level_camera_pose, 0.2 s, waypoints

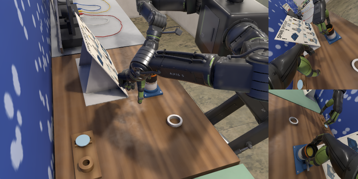R 69 557 828, 0 100 -1, -40 0 -92, 52, tips 15 11 124, 24 79 125, 6 78 125, -10 43 56, -22 42 51. L 1 514 628, 0 100 0, 40 0 -92, 66, tips 15 -6 124, 24 -87 126, 7 -88 125, -10 -40 66, -21 -39 59. Base. Camera 658, 0 62 78, 100 0 0
R517639457500600499460500408052t500500500i500500500m500500500r500500500l500500500 L500628407500600500540500408066t500500500i500500500m500500500r500500500l500500500 B500500500

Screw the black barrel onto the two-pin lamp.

R517639457500600499460500408037t501521497i499490499m500488498 Lr500499500l500500499
